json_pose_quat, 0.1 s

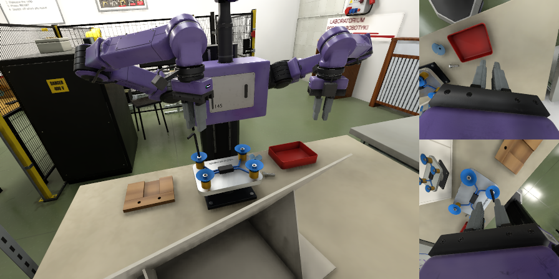R 415 -196 1029, 1 0 -100, -73 -68 0, 26. L 390 216 979, 0 0 -100, 47 88 0, 17. Camera 898 -253 1254, -85 16 -49, 22 97 -7
{"right": {"position": [0.415, -0.196, 1.029], "rotation": [0.000, 0.917, -0.399, 0.003], "gripper": 0.026}, "left": {"position": [0.390, 0.216, 0.979], "rotation": [0.000, 0.241, 0.970, 0.001], "gripper": 0.017}}

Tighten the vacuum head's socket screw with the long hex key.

{"right": {"position": [0.408, -0.203, 1.011], "rotation": [0.002, 0.933, -0.359, -0.001]}, "left": {"position": [0.390, 0.216, 0.980], "rotation": [0.001, 0.241, 0.970, 0.002]}}
